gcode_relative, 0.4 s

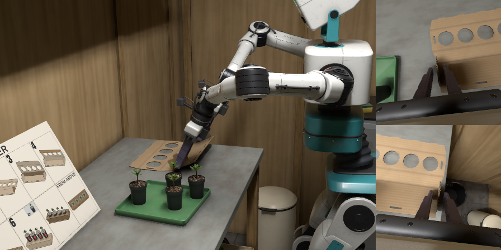R 528 -54 38, 43 -2 -90, -5 -100 0, 30. L 541 221 36, 43 -2 -90, -5 -100 0, 30. Base. Camera 97 1765 681, 24 -92 -30, -97 -25 -3

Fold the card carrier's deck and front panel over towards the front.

T1 G91 G1 X-2.4 Y0.3 Z4.9
T2 G91 G1 X-2.9 Y-0.3 Z10.6 A-0.1 B-0.2 C0.0 S30.2
